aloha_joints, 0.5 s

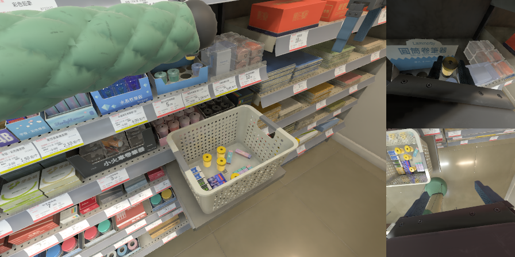R joints -4 119 26 110 -56 98 -150, 575 -492 1376, 0 0 -100, 0 -100 0, 110. L joints 119 17 -102 95 54 -45 74, 885 -211 1367, 80 -47 -38, -51 -86 0, 37. Torso joints 680. Camera 418 97 1533, 61 -39 -69, -58 -81 -5
[2.080, 0.289, -1.784, 1.651, 0.939, -0.789, 1.294, 0.33, -0.070, 2.072, 0.458, 1.922, -0.973, 1.707, -2.612, 1.00, 0.680]

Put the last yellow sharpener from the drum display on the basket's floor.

[2.168, 0.282, -1.778, 1.874, 0.966, -1.085, 1.527, 0.32, -0.072, 2.072, 0.459, 1.919, -0.973, 1.707, -2.614, 1.00, 0.679]
